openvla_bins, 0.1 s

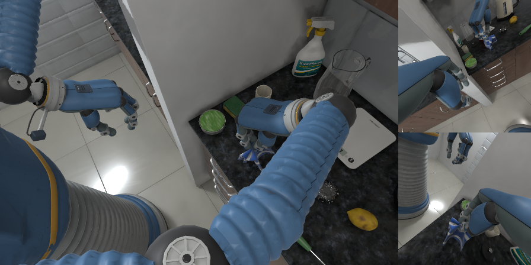R 172 32 793, 9 47 88, -75 -55 37, 0, tips 27 62 198, 42 84 200, 11 84 200, -19 69 90. L -258 -21 813, 10 48 87, -85 49 -18, 36, tips 26 -43 198, 42 -105 200, 11 -106 199, -18 -65 107. Camera 865, -10 -48 -87

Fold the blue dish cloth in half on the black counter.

125 122 132 134 128 136 0 128 128 128 128 128 128 128 128 128 128 128 128 140 135 127 128 128 128 60 128 128 128 128 128 128 128 128 128 128 128 128
